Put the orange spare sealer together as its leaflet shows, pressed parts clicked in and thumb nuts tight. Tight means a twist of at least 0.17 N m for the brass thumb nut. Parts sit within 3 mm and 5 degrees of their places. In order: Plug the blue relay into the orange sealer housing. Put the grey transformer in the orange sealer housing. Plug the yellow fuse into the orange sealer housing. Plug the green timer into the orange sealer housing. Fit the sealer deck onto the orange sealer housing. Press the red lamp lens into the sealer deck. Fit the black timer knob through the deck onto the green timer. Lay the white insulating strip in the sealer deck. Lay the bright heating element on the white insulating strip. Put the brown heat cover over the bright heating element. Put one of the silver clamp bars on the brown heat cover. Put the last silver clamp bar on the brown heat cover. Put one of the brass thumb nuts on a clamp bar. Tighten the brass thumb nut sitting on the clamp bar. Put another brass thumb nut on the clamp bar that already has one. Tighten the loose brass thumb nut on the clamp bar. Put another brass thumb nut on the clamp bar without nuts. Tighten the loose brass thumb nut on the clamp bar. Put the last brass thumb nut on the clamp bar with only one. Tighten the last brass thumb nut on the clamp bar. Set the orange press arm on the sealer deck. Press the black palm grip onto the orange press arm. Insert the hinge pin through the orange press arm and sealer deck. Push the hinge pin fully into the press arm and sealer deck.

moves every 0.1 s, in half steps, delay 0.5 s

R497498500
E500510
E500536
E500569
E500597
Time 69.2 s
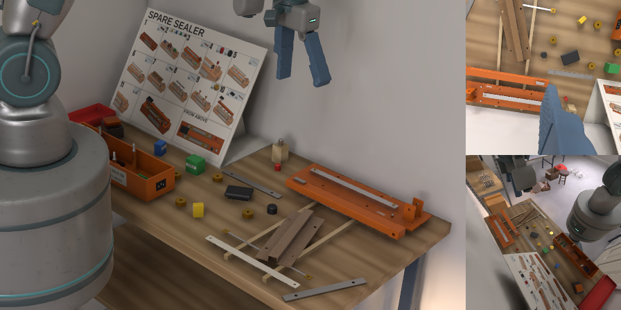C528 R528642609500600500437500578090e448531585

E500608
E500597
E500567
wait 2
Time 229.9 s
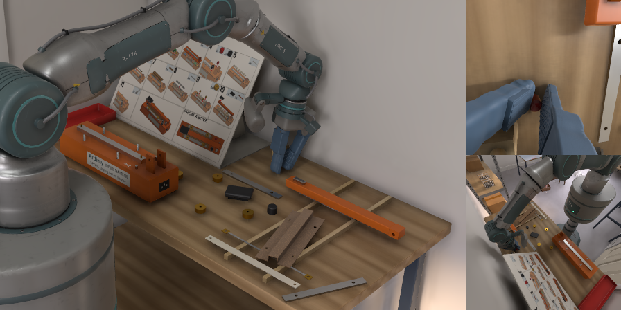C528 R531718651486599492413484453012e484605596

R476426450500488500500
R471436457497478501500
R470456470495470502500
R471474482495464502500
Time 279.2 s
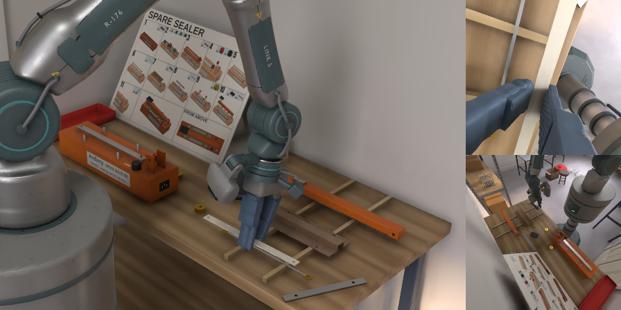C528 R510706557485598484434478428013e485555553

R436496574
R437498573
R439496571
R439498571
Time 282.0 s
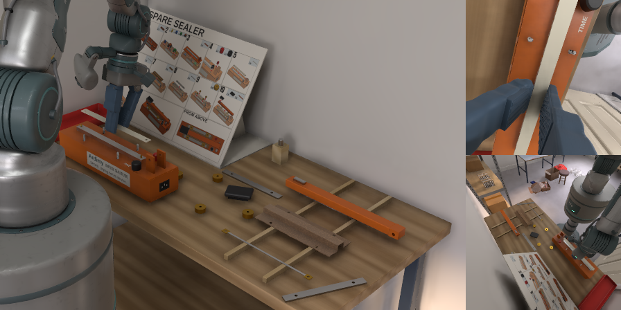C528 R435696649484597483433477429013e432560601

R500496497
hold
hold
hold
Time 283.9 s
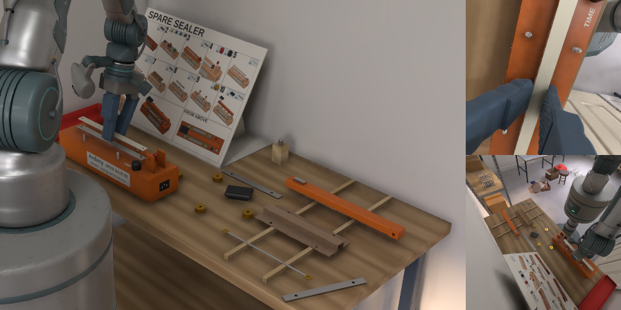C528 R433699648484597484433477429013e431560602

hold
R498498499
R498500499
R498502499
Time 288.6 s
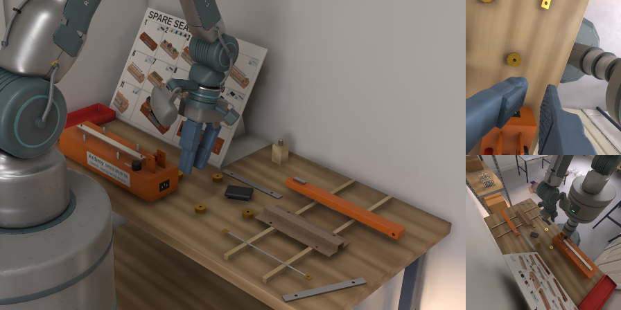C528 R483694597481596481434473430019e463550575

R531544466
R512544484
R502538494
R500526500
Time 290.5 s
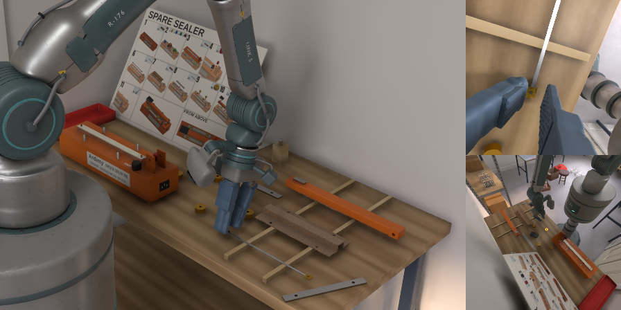C528 R499714580481596480434473430019e482564571

E595500
E624500
E643500
E649500
E641500
E620500
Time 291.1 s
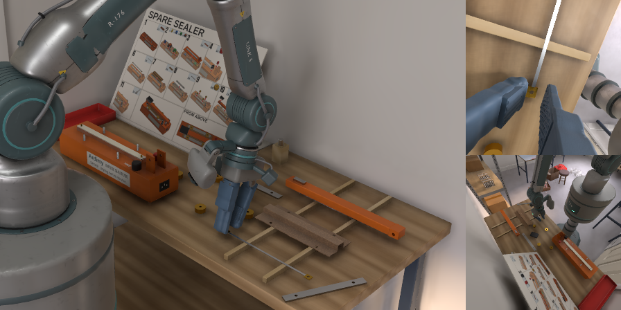C528 R499714580481596480434473430019e482564571

E588500
E552500
hold
hold
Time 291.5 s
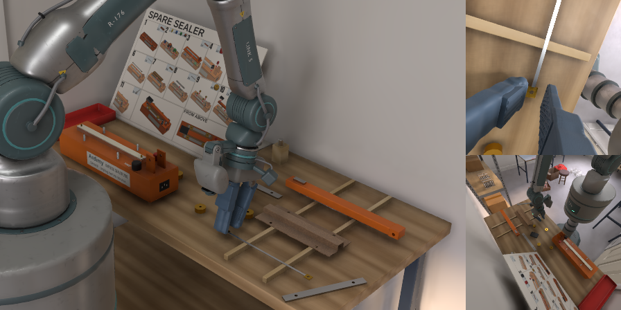C528 R499714580481596481434473430019e482564571

hold
hold
hold
hold
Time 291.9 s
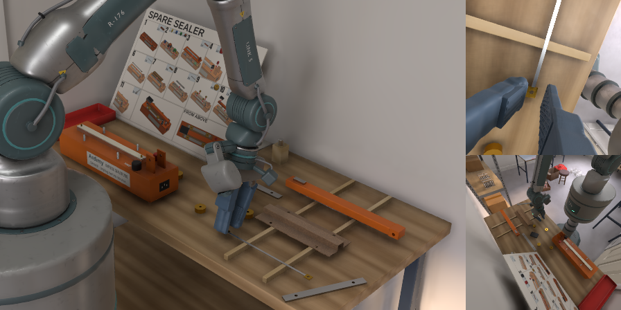C528 R499714580481596480434473430019e482564571

R497502499
R498508501500500500503
R499514503500500500503
R498516504500500500497
R497514502
R498510501
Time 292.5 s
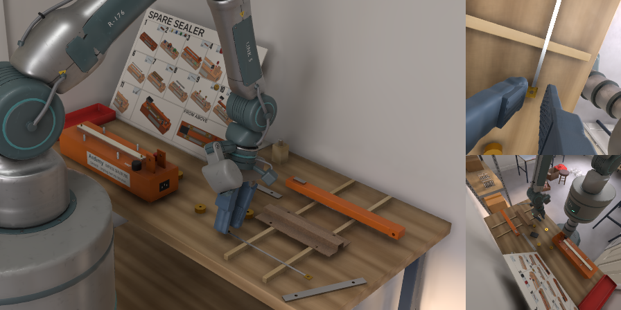C528 R499714580481596480434473430019e482564571

R500506500
hold
R499500498
hold
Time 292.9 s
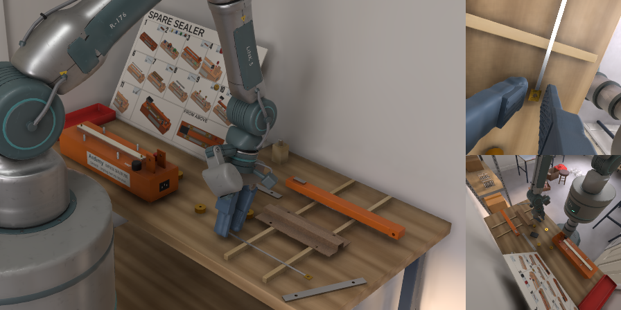C528 R499718580481596480434473430016e484567573

hold
R498498501500500500496
hold
R499498498500500500493
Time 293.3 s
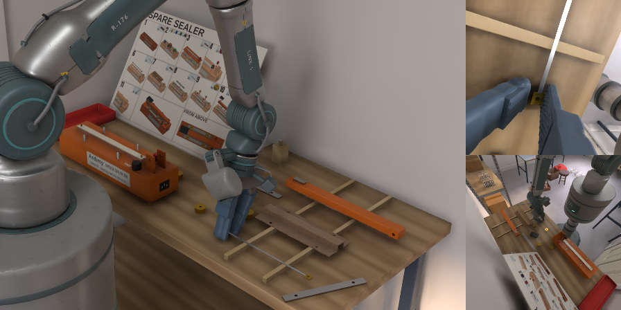C528 R499719580481596480434473430016e484568573

R499498498
R499498498500500500497
hold
hold
hold
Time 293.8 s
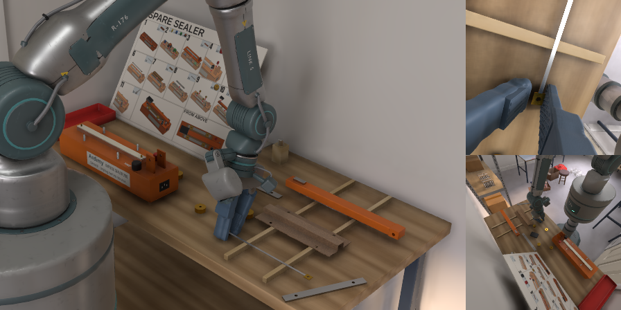C528 R499719581481596480434473430011e484568574

R497494499
R497490499
R497484499
R499480498
R499480498
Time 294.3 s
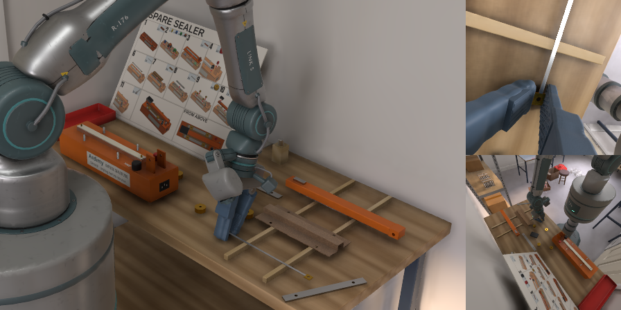C528 R499719580481596480434473430011e484568574

R499480498
R497484499
R499488498
hold
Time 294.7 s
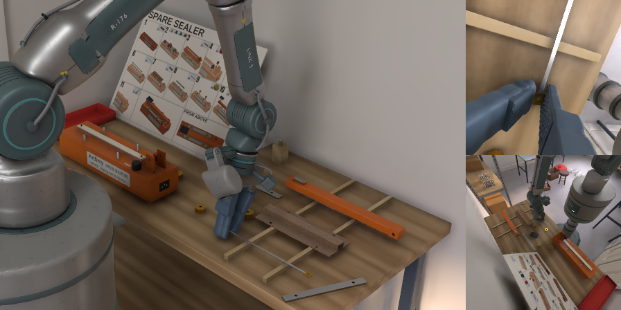C528 R499717580481596480434473430011e483566573

R499496498
hold
hold
R493480507
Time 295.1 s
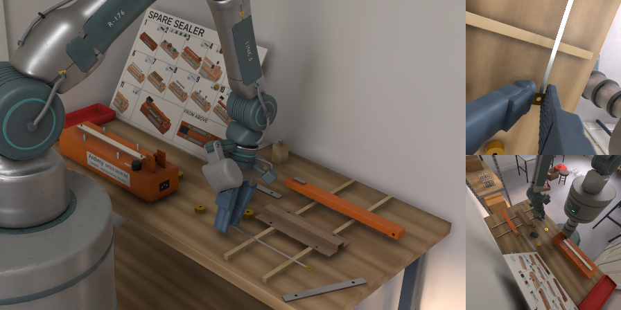C528 R499714580481596480434473430011e482564572

R485460514
R479436523
R477424527
R473418532
R467424533
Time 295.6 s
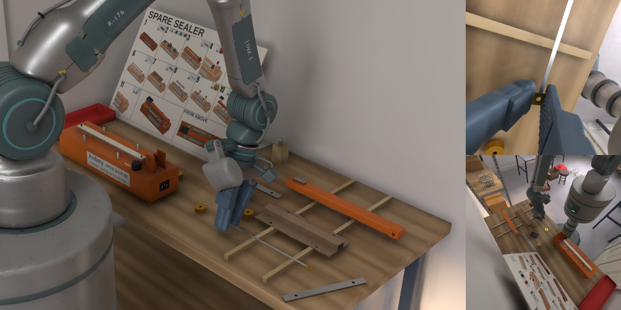C528 R499713581481596480434472430011e481563572

R456444546
R447464554
R439482561501500502500
R436492563
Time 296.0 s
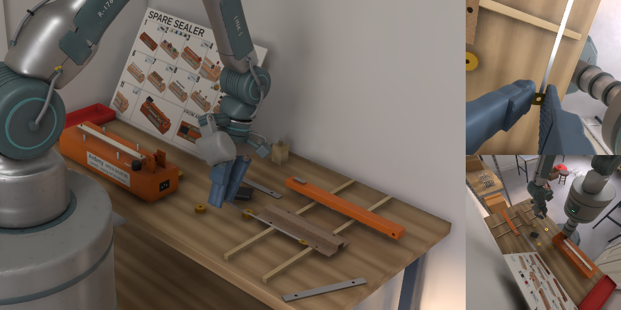C528 R494698586481596480434473430011e471552570

R434498564
R434498564
R434496564
R435496561
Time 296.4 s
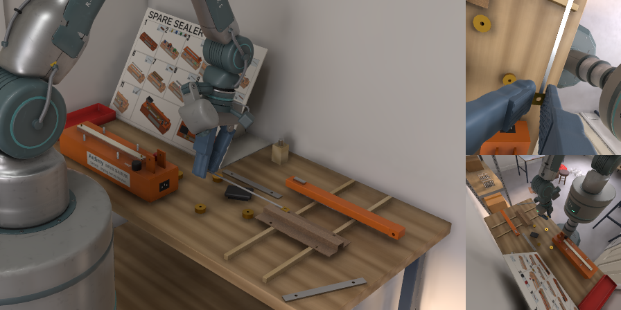C528 R484690597481596480434473430011e461547573

R435498561502500503500
R435498561
R435498561
R435498561
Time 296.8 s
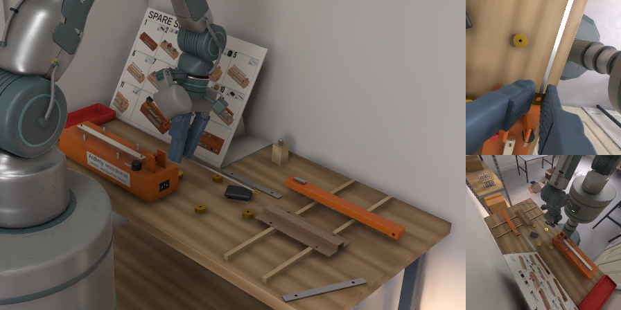C528 R471690611481596480434473430011e453548580

R436498563
R436498563
R436498563504500502500
R435496561
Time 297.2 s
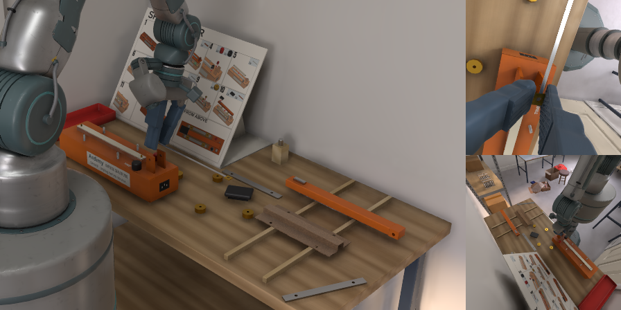C528 R457689624481596480434472430011e446550587

R436496560
R437498562
R436498563
R436498560
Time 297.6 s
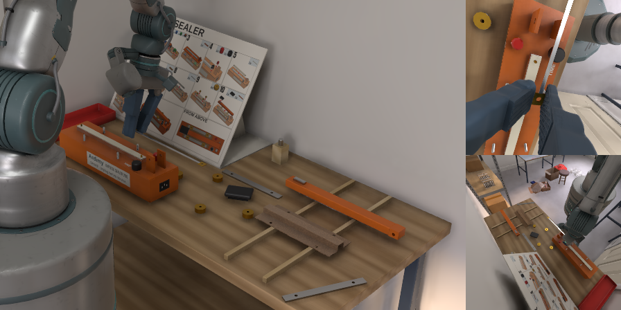C528 R444689637480596481434473430011e438553593

R444504553
R454512544
R467520531
R477522520
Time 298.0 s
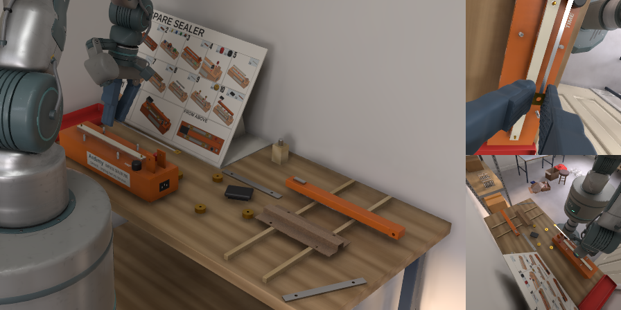C528 R431689651480596481434473430011e430557599

R484522513
R488520510
R488516508
R492512505
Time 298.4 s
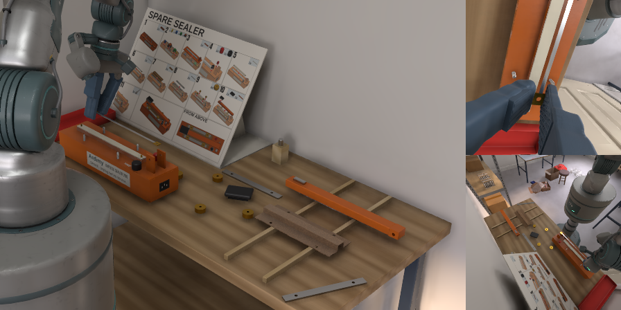C528 R421692660480596481434473430011e425563605

R496504500503500501500
hold
hold
hold
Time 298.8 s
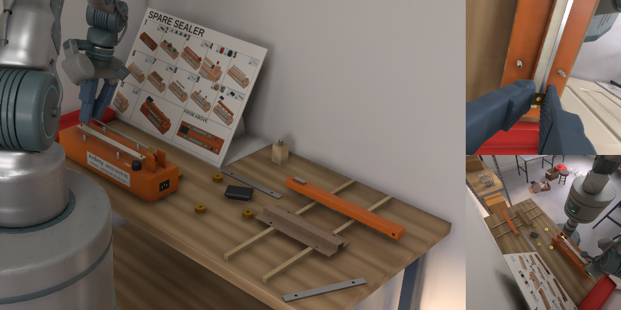C528 R418697663480596482434473430011e424567608

hold
hold
hold
hold
